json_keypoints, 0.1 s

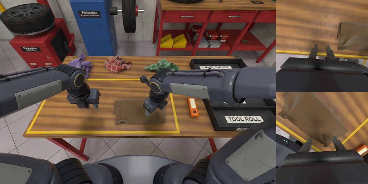R 360 -72 84, 12 4 -99, 71 -70 6, 71. L 357 212 109, 12 -1 -99, 0 -100 1, 29. Base. Head 0 52. Camera 47 0 617, 61 0 -79, 0 -100 0
{"right": {"points": [346.4, -76.4, 203.4, 327.8, -39.6, 81.8, 392.6, -104.0, 86.8]}, "left": {"points": [341.9, 212.8, 228.4, 356.9, 187.3, 109.5, 356.7, 236.7, 109.1]}, "base": [0.0, 0.0, 0.000], "head": [0.001, 0.909]}

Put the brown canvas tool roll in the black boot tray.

{"right": {"points": [361.5, -61.7, 203.2, 332.5, -28.6, 81.2, 412.3, -86.0, 86.4]}, "left": {"points": [359.4, 239.2, 237.0, 371.2, 214.7, 117.6, 370.9, 264.1, 117.6]}, "base": [0.0, 0.0, -0.001]}
